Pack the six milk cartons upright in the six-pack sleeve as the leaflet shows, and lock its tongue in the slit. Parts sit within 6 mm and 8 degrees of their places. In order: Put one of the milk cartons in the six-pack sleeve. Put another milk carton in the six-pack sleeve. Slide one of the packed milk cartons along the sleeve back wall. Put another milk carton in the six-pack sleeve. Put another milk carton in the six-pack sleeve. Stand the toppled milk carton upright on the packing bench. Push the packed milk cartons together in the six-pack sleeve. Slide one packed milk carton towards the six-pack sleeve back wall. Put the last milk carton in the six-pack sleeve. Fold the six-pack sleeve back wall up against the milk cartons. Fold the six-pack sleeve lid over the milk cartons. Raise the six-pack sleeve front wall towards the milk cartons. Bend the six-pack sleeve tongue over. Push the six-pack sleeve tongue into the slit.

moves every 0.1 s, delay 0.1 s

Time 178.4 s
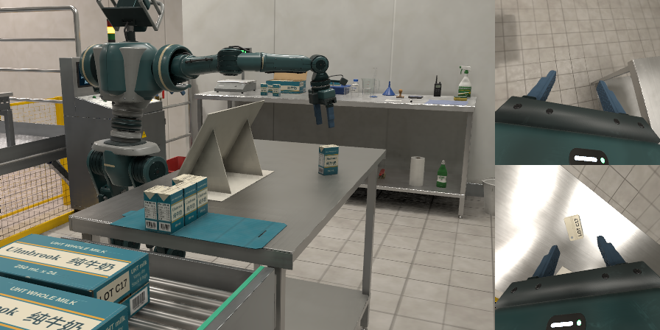C514 R571575715514599506539500408071e487519705 L413566911542578546574500432078e322551897

R508528507499499502500
R509534508499499502496
R508538507
R506537504500500501496
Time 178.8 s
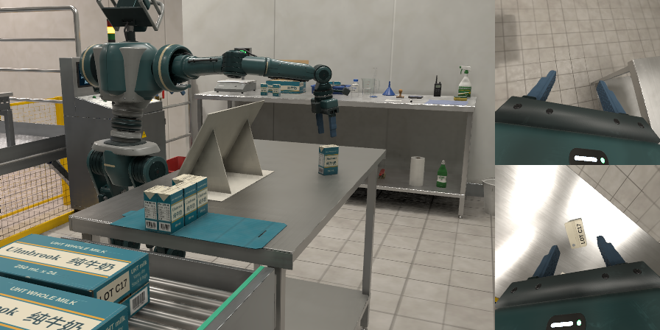C514 R574587718512599505540500408067e493523711 L414566911542578546574500432078e322551897

R504532502500500500500
R503524501500500500496
R502512500
R501504500
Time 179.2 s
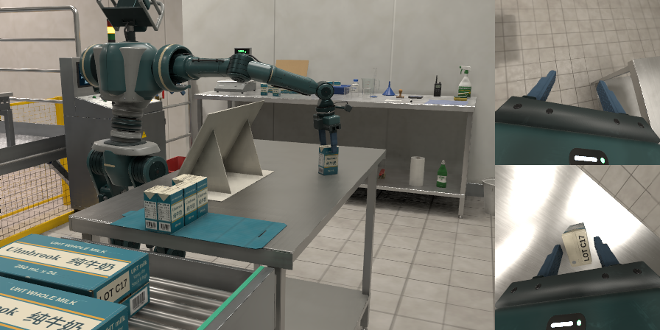C514 R576599719511599505540500408060e496525714 L414566911542578546574500432078e322551897

hold
hold
R500500500500500500495
hold
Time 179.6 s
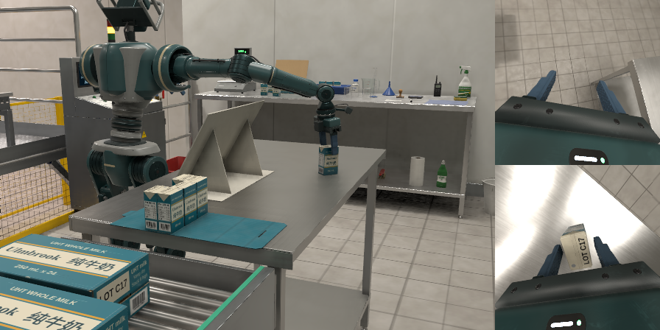C514 R576600719511599505540500408055e497525715 L413566911542578546574500432078e322551897

R500500500500500500495
hold
R500500500500500500495
hold
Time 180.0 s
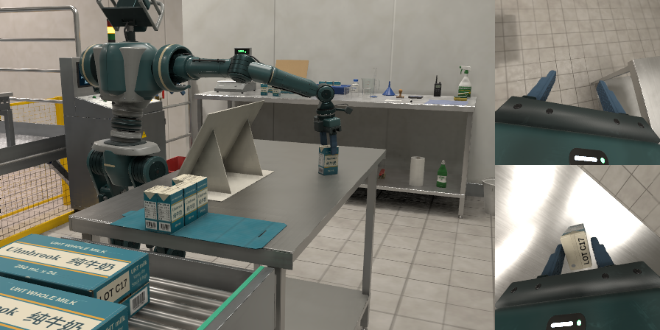C514 R576600719511599505540500408045e497525715 L413566911542578546574500432078e322551897

R500500500500500500495
hold
R500500500500500500495
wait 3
R500488500
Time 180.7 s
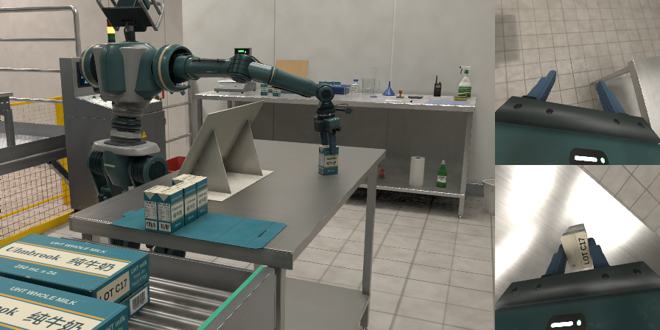C514 R576600719511599505540500408040e497525715 L413566911542578546574500432078e322551897

R500476500
R500462500
R500454501
R500451499
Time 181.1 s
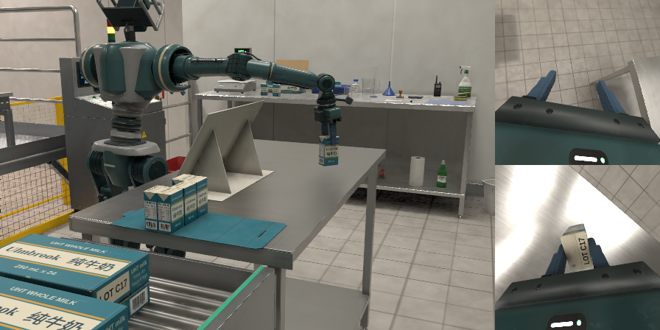C514 R576586719511599505540500408040e494523712 L413566911542578546574500432078e322551897

R500453499e497499497
R500461500
R500470501
R499484500
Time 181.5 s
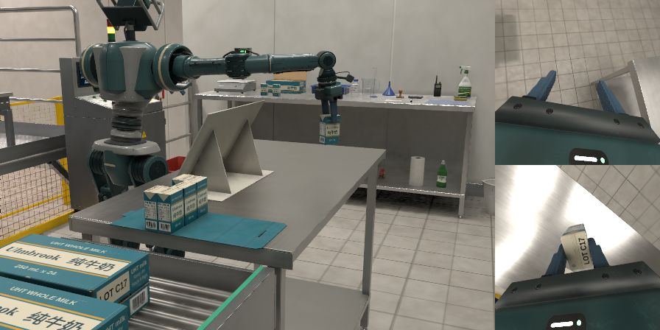C514 R576570719511599505540500408040e494522712 L414566911542578546574500432078e322551897

hold
R500499500
hold
B499500500
B496500500
